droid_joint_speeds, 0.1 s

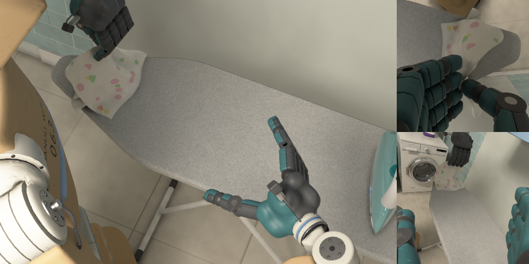R joints 20 31 90 104 -98 -4, 459 -150 1206, -14 93 -34, 90 26 34, 156, tips 0 -96 181, 43 93 184, 14 93 184, -14 93 184, -43 93 184. L joints -10 52 129 55 -100 -23, 307 382 1062, 5 -5 -100, -62 78 -7, 0, tips 0 11 177, 43 -11 182, 14 -11 182, -14 -11 182, -43 -11 182. Torso joints 740. Camera 113 -587 2240, 23 46 -86, 92 -38 5

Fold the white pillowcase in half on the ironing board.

[0.00, 0.00, 0.00, 0.00, 0.00, 0.00, 0.00, 0.000, 0.000, 0.000, 0.000, 0.000, 0.000, 0.000, 0.000, 0.000, 0.000, 0.000, 0.000, 0.000, 0.000, 0.000, 0.03, -0.04, 0.00, -0.02, -0.04, 0.00, 1.00, 0.000, 0.000, 0.000, 0.000, 0.000, 0.000, 0.000, 0.000, 0.000, 0.000, 0.000, 0.000, 0.000, 0.000, 0.000, 0.000]
